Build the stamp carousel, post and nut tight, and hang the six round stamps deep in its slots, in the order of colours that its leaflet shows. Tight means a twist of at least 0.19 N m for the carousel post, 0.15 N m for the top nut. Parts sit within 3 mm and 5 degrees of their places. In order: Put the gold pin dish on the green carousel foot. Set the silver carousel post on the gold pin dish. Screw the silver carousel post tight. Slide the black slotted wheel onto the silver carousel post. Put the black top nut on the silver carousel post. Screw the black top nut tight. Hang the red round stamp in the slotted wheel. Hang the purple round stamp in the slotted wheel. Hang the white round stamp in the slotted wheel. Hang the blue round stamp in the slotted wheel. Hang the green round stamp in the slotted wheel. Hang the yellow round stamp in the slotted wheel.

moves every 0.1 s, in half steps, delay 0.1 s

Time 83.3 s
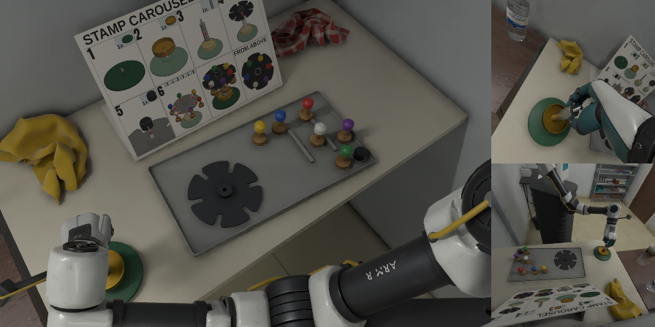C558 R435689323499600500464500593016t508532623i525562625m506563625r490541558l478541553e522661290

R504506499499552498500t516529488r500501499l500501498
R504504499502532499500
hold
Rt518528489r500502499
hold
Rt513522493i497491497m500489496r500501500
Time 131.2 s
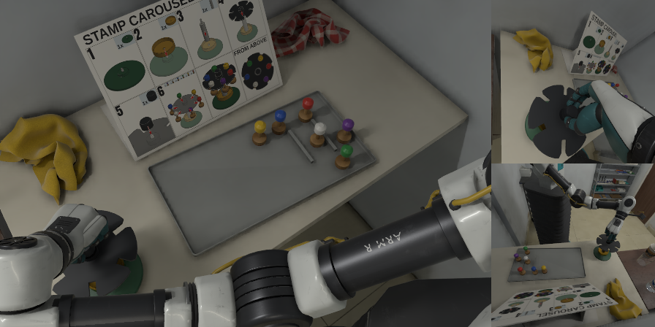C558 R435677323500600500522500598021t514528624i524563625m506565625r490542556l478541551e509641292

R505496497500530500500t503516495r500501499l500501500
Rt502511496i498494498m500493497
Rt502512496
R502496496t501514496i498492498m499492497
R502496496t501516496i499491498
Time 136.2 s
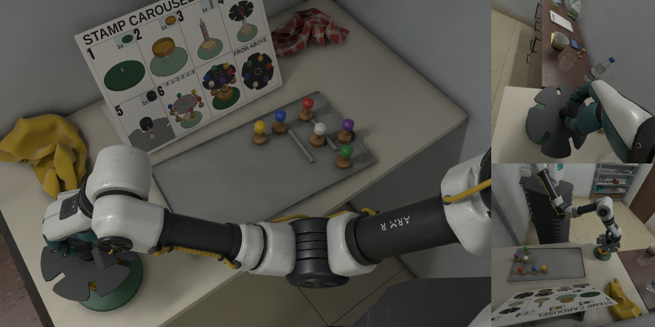C558 R436677323500600499400500496021t514529624i524565625m506565625r490541558l479540553e530663310

R503498493502616499500r499501499l500501499
R503498493503616498500
R501498494503616498500
R501498494502614499500
R501498494502614499500
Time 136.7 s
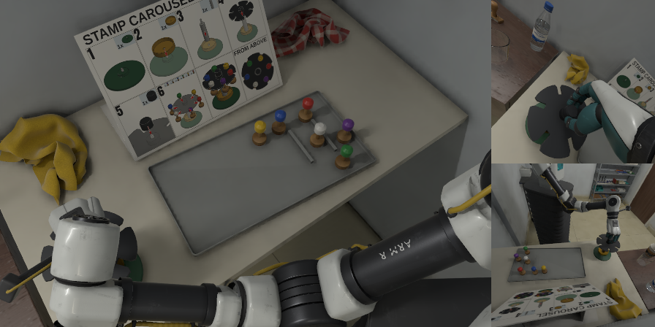C558 R436678323500600500451500587021t514529624i524565625m506564625r490542556l478542551e523656293

R501498497502610499500
R501498497501598497500
R501496497499588498500
R502496496499560498500
R502496496500528500500
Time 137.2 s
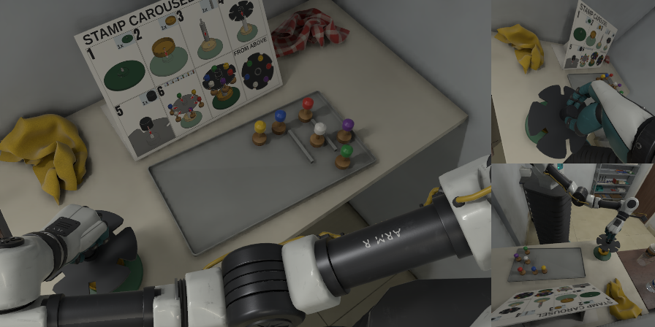C558 R435678323500600500536500593021t514529624i524565625m506564625r489542556l478542551e506636293

hold
Rt505516495i498489497
hold
R502496496499496498500t503510497i498493498m500495498
R502496496500486500500t500502500i500499500m500499500
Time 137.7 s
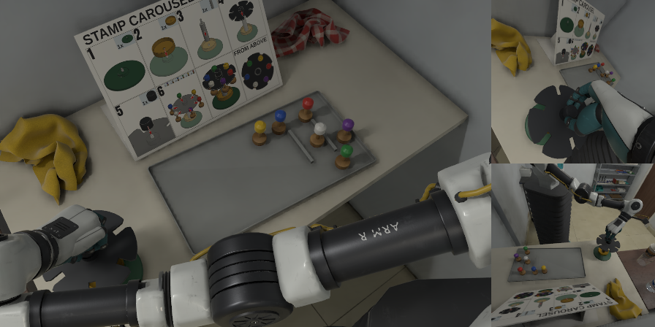C558 R435678323500600501548499588021t514529624i525565625m506564625r489542556l478542551e503632293

R502496496500466500500t499498500i500502500m500502500
R502496496500438500500t499496500i500503500m500504500
R502496496500416500500t499492500i500508500m500509500r500499501l500499501
R503496498500400500500t500493500i499509499m500510499r500499504
R504496499500392500500i499506499l500499504
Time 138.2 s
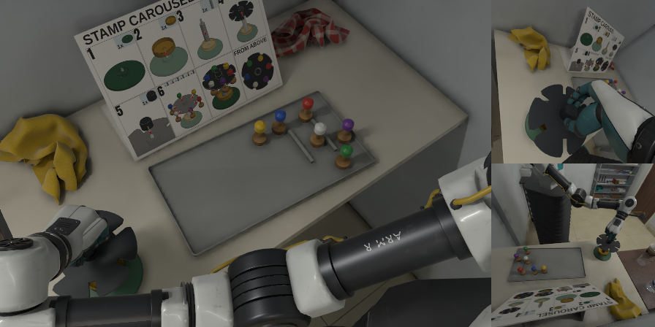C558 R435677322500600500511500599031t514524624i525570626m506570626r490542556l478541551e511644292

R506498501500388500500i499502500m500502500r500499507
R504498499501386502500t501499501l501499506
R503496501501388502500r500499505l501500503
R503496498501386502500i500499500m500499500l500500503
R503496498500386500500l500500502
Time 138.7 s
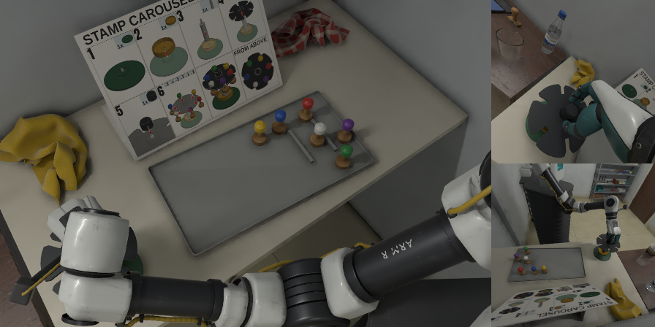C558 R436678323500600500425500566042t515519625i523576625m506576625r490540565l478540557e527660296

R503498498500386500500
R502496499500384500500
R502496499499386498500
R502494499499386498500
R502496499499384498500
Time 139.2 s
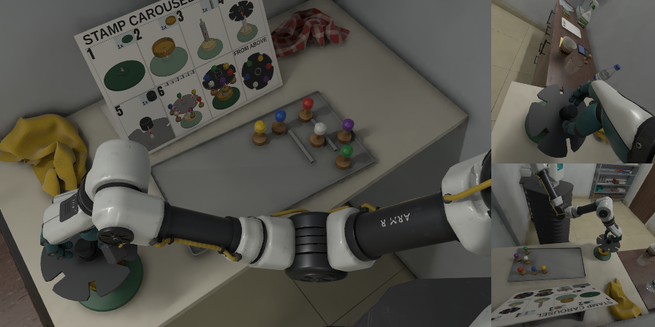C558 R436678323500600501404500474041t515519625i523575625m506575625r490540566l478540559e529661317

R502498499497386499500
R503496501496388498500
R503496501496398498500
R502494499499410498500
R502494496500424500500
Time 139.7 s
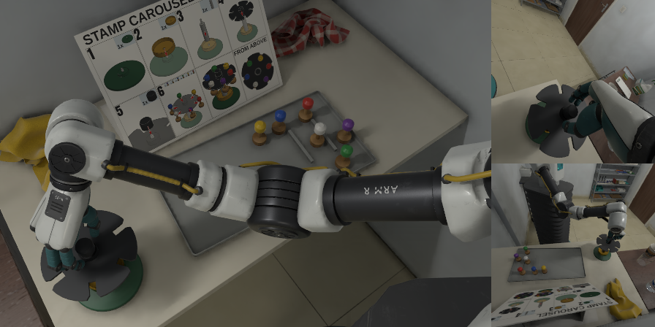C558 R436678323500600501460501408041t515519625i523575625m506575625r490540566l478540559e515645327

R505492497500452500500
hold
hold
hold
Rt500502500i500499500m500499500
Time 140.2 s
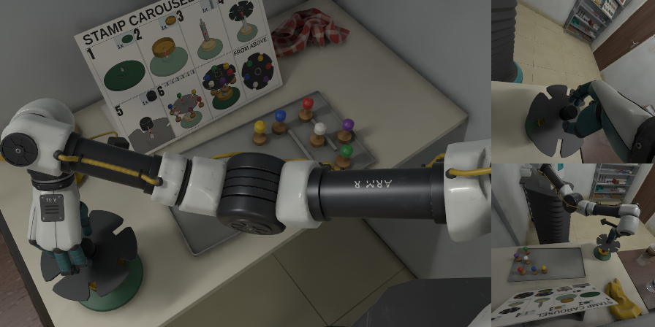C558 R436677323500600500503500400041t515519625i523575625m506575625r490540566l478540559e507635324

R501498497t500513500i500488500m500488500
hold
R502498499500502500500t500502499i500494500m501495500
R503496498500504500500t500505498i500500499m500500499r500500499l501500500
R503496498500510500500t501513496i499497498m500497498r500500497l501500498
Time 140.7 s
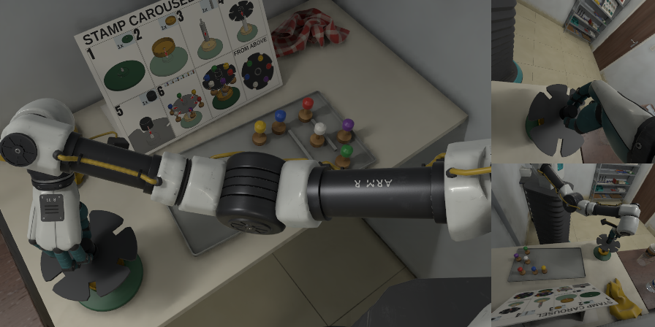C558 R435678323500600500502500400024t515527625i524565626m506566626r490540566l478540559e506634324

R503496498500520500500t502520495i499493498m500493497
R503494498500546500500t502518495i499493498m500493497r500500497l501500497
R502494496501572502500i499492498m500492497r500500497
R502494496501592502500t502517495m499491497l501500498
R502494496501604502500r500500497l500500498
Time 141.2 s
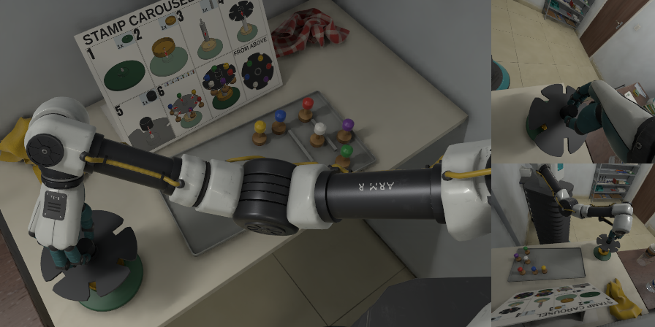C558 R436678323501600501472501404021t515529624i524565625m507566625r490540562l479540556e514644327

R502496496498612501500l500500498
R502496496498616501500r500501497l500500498
R501496497500616500500
R499496496503614501500r500501498l500501498
R499496496503614501500
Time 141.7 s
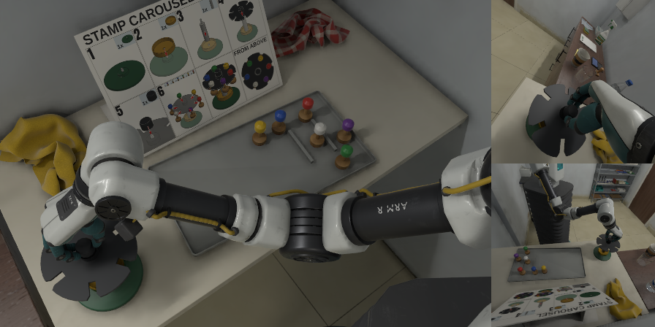C558 R436678323500600499406500467021t515529624i524565625m506566625r490540558l479540553e529661320

R501496497502614499500
R501498497502616499500r500501499l500501499
R501498497502616499500
R502496496502614499500
R501498497502616499500r500502499
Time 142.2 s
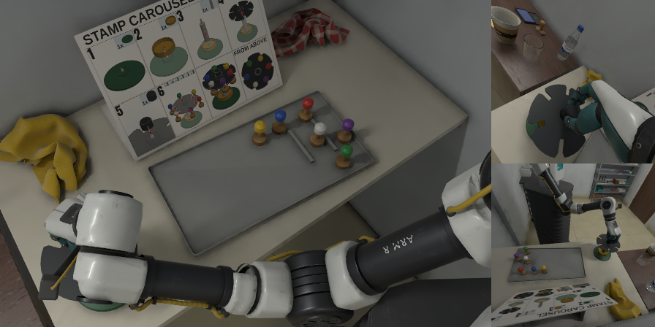C558 R436678323500600499415500553021t515529624i524565625m506566625r490541557l478541551e528661297

R501496497503616498500
R502496496502616499500
R502496496501608497500
R503496498501598497500
R503496498501588497500
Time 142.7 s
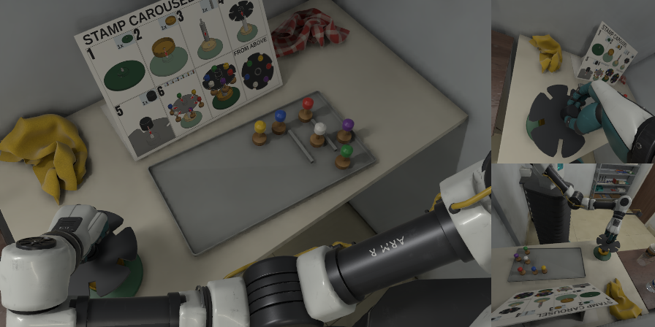C558 R435678322499600500506500600021t515530624i524565625m506566625r490543556l478542551e513646292

R503494498500560500500
R505494497500528500500
hold
hold
R503494498500488500500t501514496i499494498m500493497
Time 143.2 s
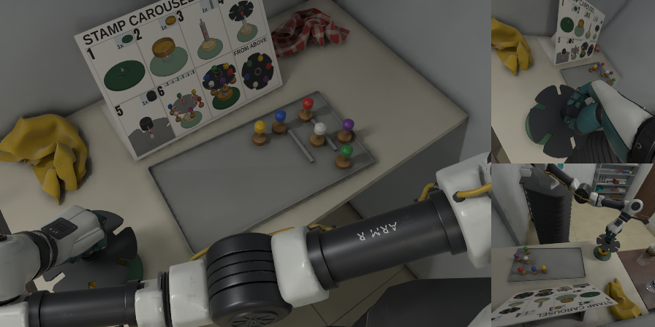C558 R435678323500600501548499588021t515530624i524565625m506566625r490543556l478542551e503632293

R503494498500474500500t500506499i500497500m500497499
R503496498500446500500t500499500i500501500m500501500
R503496498500422500500t499497500i500502500m500503500
R503496498500402500500t499496500i500504500m500505500
R504496499500392500500t499490500i500509500m500509500r500498504l500499503
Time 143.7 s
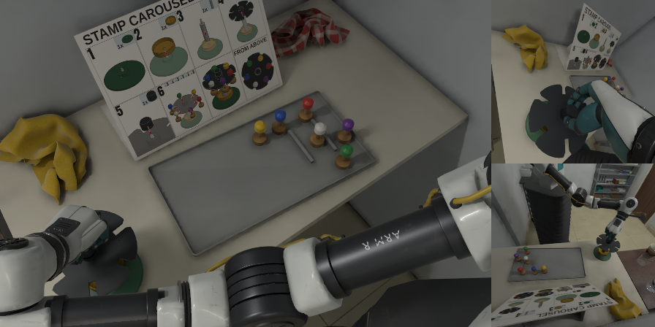C558 R435678322500600500517500599025t516528624i524567625m506568625r490543556l478542551e510643292

R504496499500388500500t500492500i500509500m500506500
R504498499502388499500t500495500i500504500r500498507l501498506
R502498499503388501500
R502498499501386502500m501500500r500500504l500500503
R502496499500384500500r500500502l500500502
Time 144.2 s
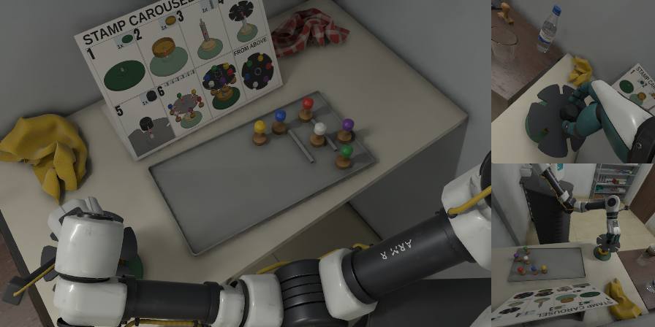C558 R436678322501600500429500571041t515519624i524575625m506575625r490541563l479539557e526659295

R503496498500384500500r500500502l500500502
R503496498498386501500
R503498498497386499500
R503496498499386498500
R503496501499384498500
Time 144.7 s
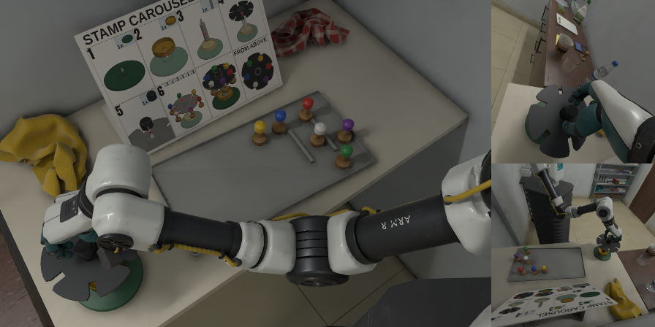C558 R436678323500600501402500479041t515519624i524575625m507575625r490541565l478539559e530662316

R501496502497386499500
R501496502497386499500
R502494499497394499500
R502494499499408498500
R502494499499418498500
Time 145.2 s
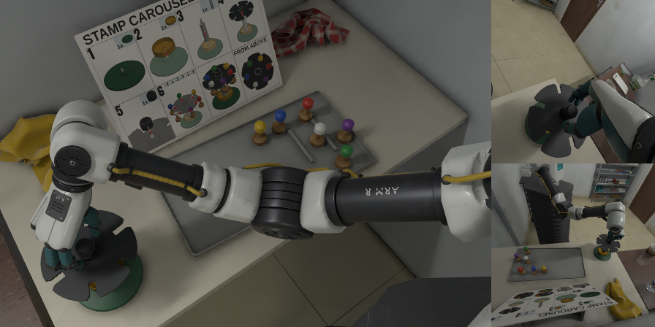C558 R435678323500600501462501407041t515519624i524575625m507575625r490541566l478539559e516647327

R503494498499444498500
R503494498500472500500
hold
hold
hold
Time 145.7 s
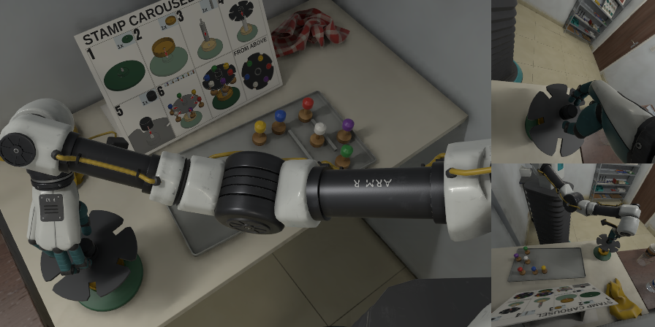C558 R435678323500600500503500400041t515519624i524575625m507575625r490541566l478539559e506634324

Rt500509500i500492500m500492500
R502496496500502500500t500512500i500488500m500488500
R502496496500504500500t500512500i500488500m500488500
R503496498500506500500t500503499i499498499m500499499
R504496499500510500500t501510497i499497498m499498498r500500498l501500499
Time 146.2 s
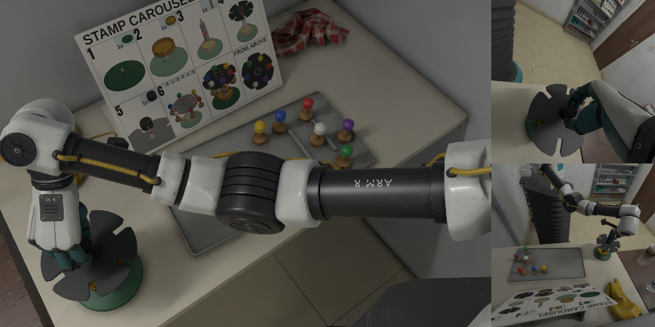C558 R435678323500600500502500400023t515527625i524566626m507565626r490541566l478539559e506634324

R504496499500518500500t502517494i498494497m499495497r500500497l501500497
R503496498500544500500t502518495i499492498m499493498
R502494496501570502500i499491498m500492498r500500497l501500497
R504494495501590502500r500500497
R504496495500602500500l500500498
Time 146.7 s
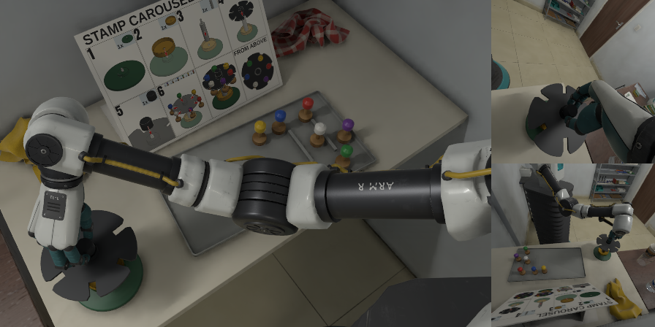C558 R435678323500600500473501404021t514530624i524566625m506565625r490541562l479539556e514644327

R504496495500610500500t503517495r500500497l500500498
R504496495500614500500
R502496496501614502500r499501497l500501498
R501496494501616502500
R501496494501614502500
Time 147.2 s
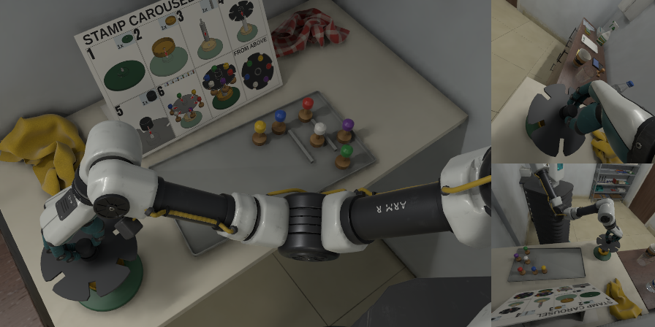C558 R436678323501600500410501456021t514529624i524565625m506565625r491540559l479540553e529660320

R501496494502614499500t504517495r500501499l500501499
R499496496502616499500
R499496496502616499500
R499496496502614499500t504517495r500501499
R499496496502614499500
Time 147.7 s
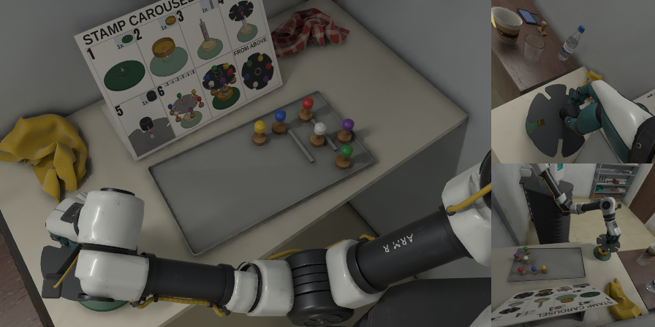C558 R436678323500600499420500560021t514529624i524565625m506565625r490542557l478541551e528661298

R499496496503616498500
R501496497503616498500
R499496498502610499500
R499496498502598499500
R499496498499588498500
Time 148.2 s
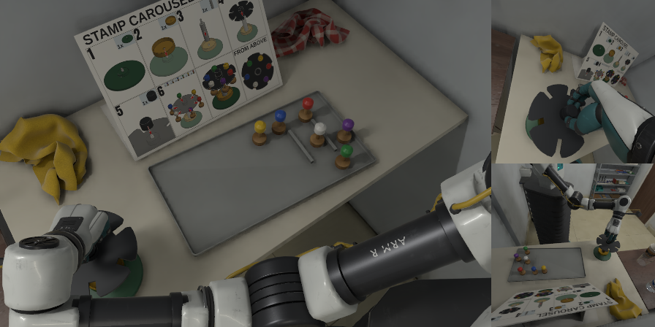C558 R435678323499600500505500600021t514529624i524565625m506565625r490543556l478541551e513646292

R502494499499564498500
R502494499501532497500t506517495m500493497
hold
hold
R502494499500498500500t506516495
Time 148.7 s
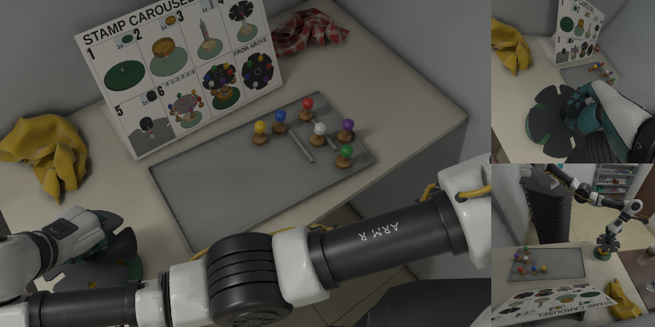C558 R435678323500600501548499588021t514529624i524565625m506565625r490543556l478541551e503632293

R502496499500488500500t502508498i499496499m500497499
R502496499499474498500t499500500i500501500m500501500
R501496497499446498500t499498500i500502500m500503500
R502496496499420498500t500496500i500504500m500505500
R505498497500402500500t501491500i500509500m500509500r500499502l500499502
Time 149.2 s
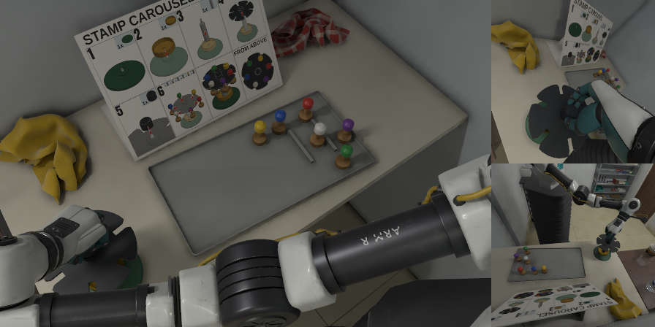C558 R435678323500600500532500595025t514527624i524567625m506567625r490543556l478541551e507638293

R505496497502392499500i500507500m500509500r500499504l501497503
R504496499503388501500i500504500m500504500r500497505l501498505
R504496499501386502500r500499506l500500504
R504496499500386500500l500500503
R502496499500386500500r500501503
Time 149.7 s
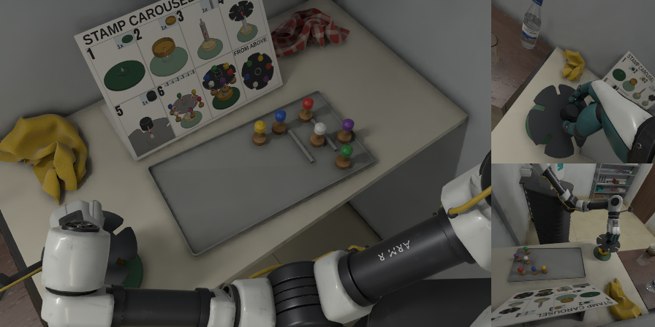C558 R436678323500600500444500583042t514519624i524575625m506576625r490540562l479539556e524658293

R502496499500386500500r500500502l500500502
R502496499500386500500r500500502
R503494498500386500500
R503494498498386501500l501500501
R503494498497386499500
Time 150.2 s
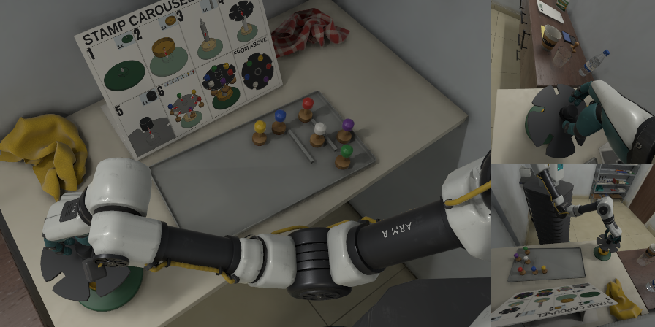C558 R436678323501600501400501498042t515519624i524575625m506575625r490540566l478539559e530663311

R503496501499386498500
R503496501499386498500
R503496501497384499500
R503496501496394498500
R502494499498406497500
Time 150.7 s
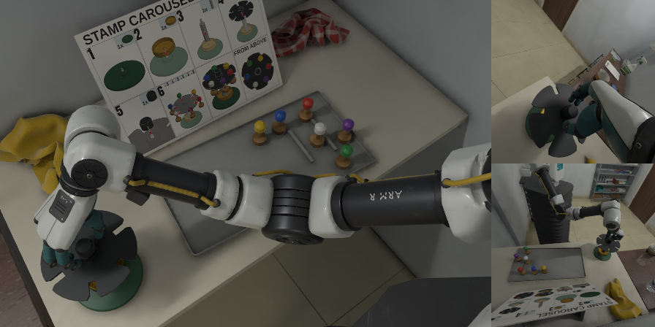C558 R436678323500600502438501421042t515519624i524575625m506575625r490540566l479539560e520651327

R503494498499416498500
R504494495500442500500
hold
R504494499500494500500
hold
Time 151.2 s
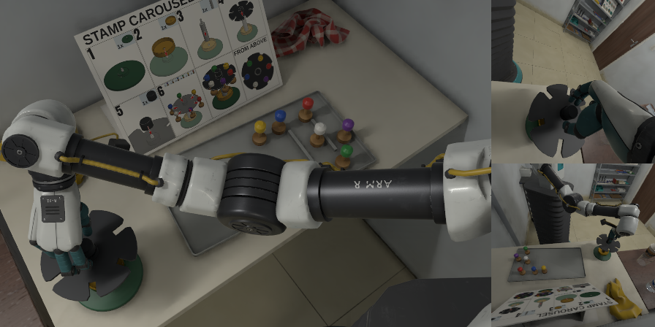C558 R436678323500600500502500400042t515519624i524575625m506575625r490540566l479539560e507635324

hold
Rt500509500i500491500m500491500
R501496497500502500500t500512500i500488500m500489500
R501496497500504500500t500512500i500488500m500489500
R502496499500506500500t501503500i500499500m500499500
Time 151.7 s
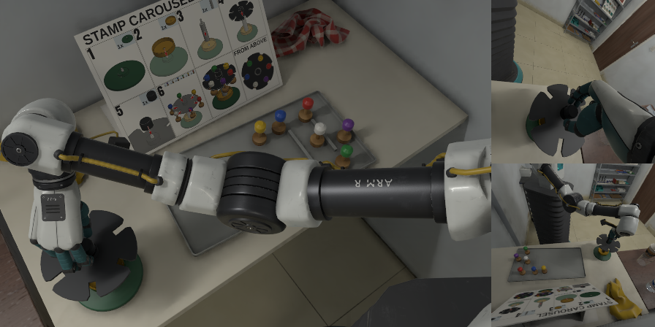C558 R436678323500600500502500400027t515525624i524568625m506568625r490540566l479539560e506634324

R502496499501510502500t501508497i499498498m500497498r500500498l500500498
R502498499501518502500t502515495i498494498m500494497r500500497
R503496498500544500500t502516495i498492498m500492497l501500497
R502496496500570500500t501516495i499491498m500491497r500500497
R502496496500588500500r500500497l501500498
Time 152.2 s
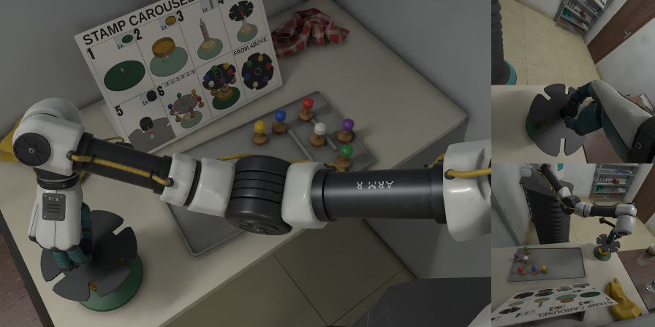C558 R436678323500600500486500401022t515529624i523565625m506566625r490540563l479539557e511640326

R502498496500602500500r500500497l500500498
R502498496500610500500m499491497r500500497l500500498
R502496496501614502500
R501496494501614502500r500501497l500501498
R501496494500616500500
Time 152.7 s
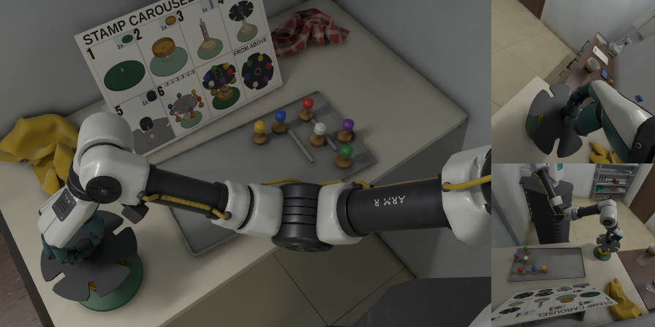C558 R436678323500600500415500447021t515529624i524564625m506566625r491540559l479539554e527658323

R501498497500616500500
R501498497502616499500t502517495r499501499l500501498
R502500499502616499500
R502502499502614499500
R502502499503614498500r500501499
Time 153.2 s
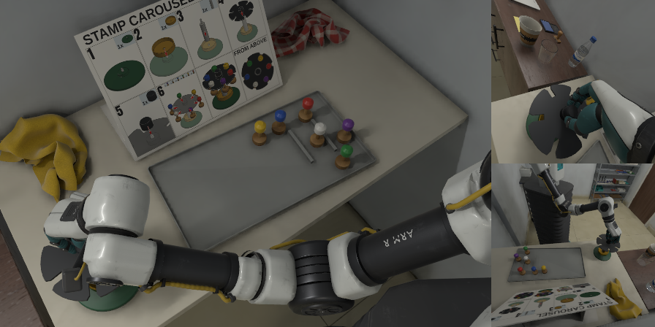C558 R436678323500600499410500543021t515529624i524564625m506566625r490542557l478541551e529662301

R502504499502614496500
R502504499501616497500
R501504497501616497500
R502504499501610497500
R503504498501598497500
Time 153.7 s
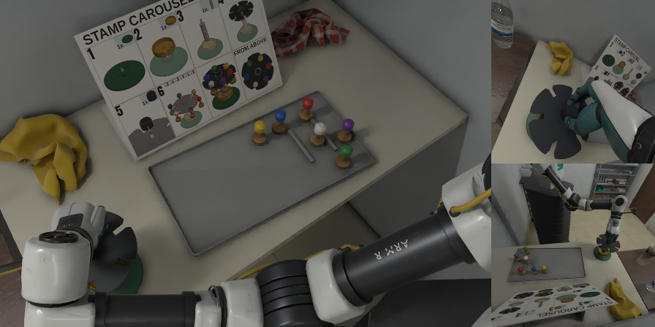C558 R435678323499600499476500597021t515529624i524563625m506565625r490542556l478541551e517650292

R503504498501588497500
R503504498499564498500
R505504497498532497500
R505504497498510497500
hold
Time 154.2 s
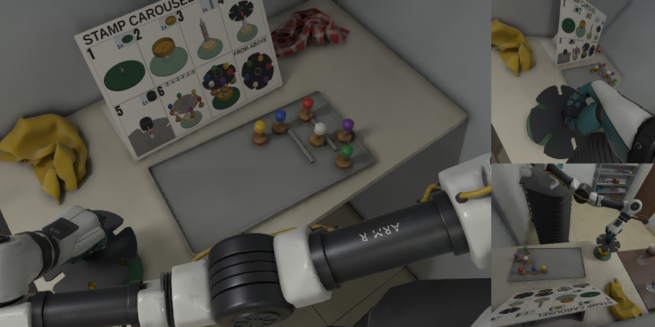C558 R435678323499600501547500588021t513529624i524563625m506566625r490542556l478541551e503632293

hold
R505504497499496498500t503512497i499496499m500494498
R503504498499494498500t501503500i500499500m500498500
R503502498499486498500t500499500i500501500m500501500
R503502498498476497500t500497500i500503500m500503500
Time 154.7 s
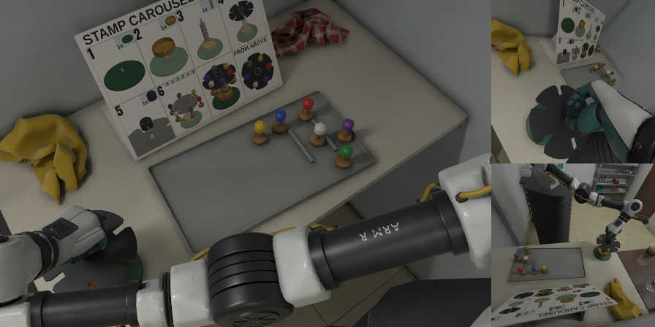C558 R435678323499600501547499588022t514529624i524564625m506566625r490542556l478541551e503632293

R504500495498450497500t500495500i500506500m500505500
R504496495499426498500t501491500i500509500m500509500r500498503l501498502
R507492496500406500500t501493500m500506500r500498506l500498505
R506490498500394500500l500499504
R506492498501406502500i500502500l500500503
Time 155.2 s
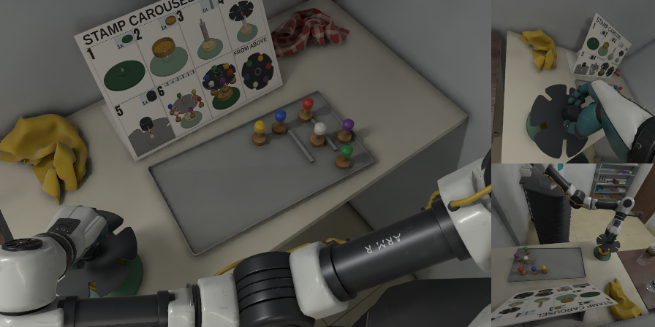C558 R435679323500600500500500600039t514520624i524573625m506575625r490541559l479539553e514647292

R503494501503446501500r500500502l500501503
R502496499r500500502
R498496497500498500500r500500502l500500502
Rr500500502
Rt501504500i500496500m500496500r500500502l501499502
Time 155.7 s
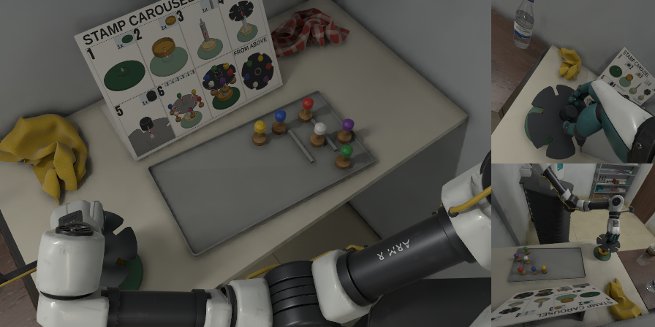C558 R435678323500600501458500591041t514518624i524575625m506575625r490540564l478540558e521655292

Rt501511500i500489500m500489500r500500502
R505496497500502500500t501511500i500489500m500489500
Ri500496500m500493500
R503498498500504500500t500503499i499500499m500499499r500500499l500500499
R503500498500510500500t500509497i499496498m500496497r500500497l500500498
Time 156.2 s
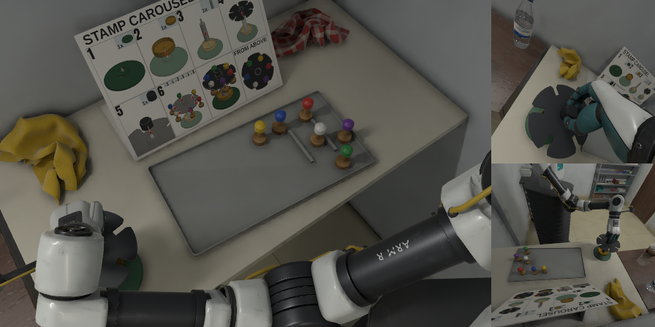C558 R435678323500600500459500591023t515528624i524565625m506566626r490540566l479539560e521655292

R503502498500518500500t501515495i499492498m500492496l501500497
R503502498500552500500r500500497
R503504498500588500500t502514496m500491497r500500497l501501497
R503504498500600500500r500500497
R503502498500596500500r500500497l500500498
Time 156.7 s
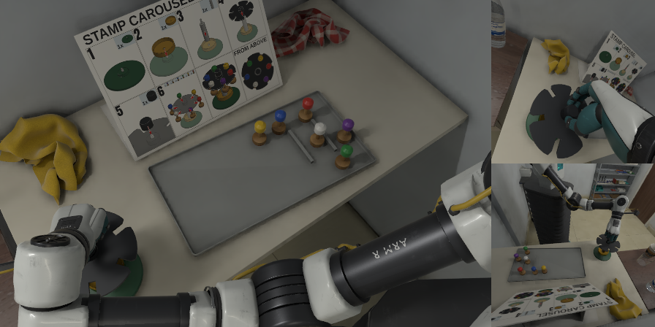C558 R435678322500600500483500599021t514530623i524564625m507567624r490540563l479539557e515649291

R505502497499582498500t506514496m499490497r500500497l500500498
R508502497499552498500
Rt511514497m499488497r500501498l500501498
hold
Rt512514496m499489496r499501498l500501498
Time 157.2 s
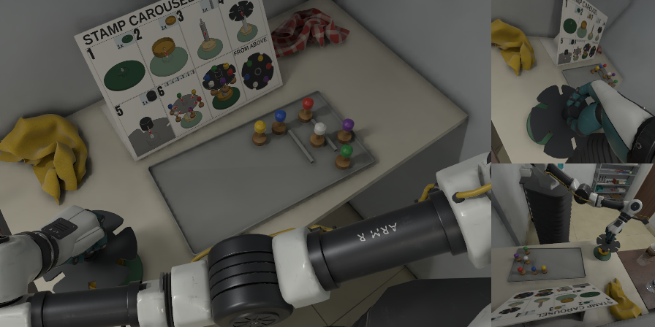C558 R435678323499600501545500589020t509530623i525563624m507567625r490540558l479540553e504633293

Rt511514496
R507502496499500498500t505507498i499498499m500495498r500501500l500500499
R507502496499498498500t499500500i500500499m501501500r501500501l500499501
R507502496499492498500t499498500i500502500m500503500
R507502496500484500500t499496500i500504500m500504500
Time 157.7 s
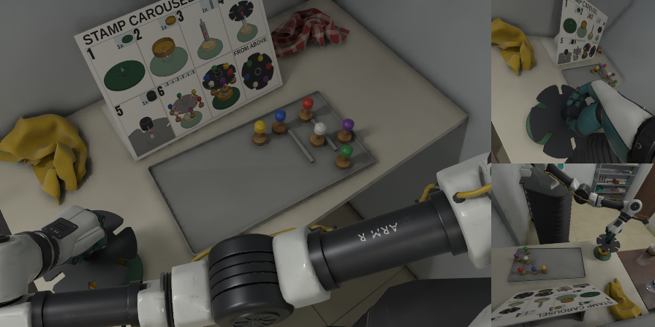C558 R435678323500600500545500589021t511529623i526563624m507568625r490541557l478541551e504633293

R507502496500462500500t501491500i500509501m500508500r500499502l501500502
R504498495500432500500t503491501i500510501m500506500l500500503
R503494498500410500500t504494501i498508501m500503500r499499505l500499503
R503492498500396500500i498503500l501498503
R502494499500386500500t502500500i499500500l501499503
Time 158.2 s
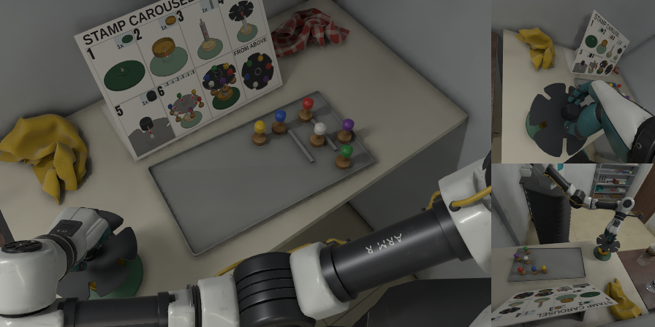C558 R435679322500600500504500600041t513519624i525575625m507575625r491540560l478540555e513646291

R503494501501382502500t501500500r500500502
R503492501501392502500i500499500r500500502l500500502
R503492498503432501500r500500502
R502494499503472501500
Rr500501501l500501501
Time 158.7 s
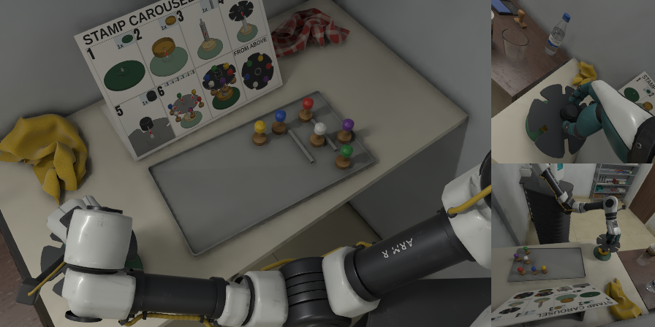C558 R436678323500600500425500567041t514519624i524575625m507575625r490540565l479538558e527660296

hold
hold
hold
R503498498t501507500i500493500m500493500
Rt501512500i500488500m500488500
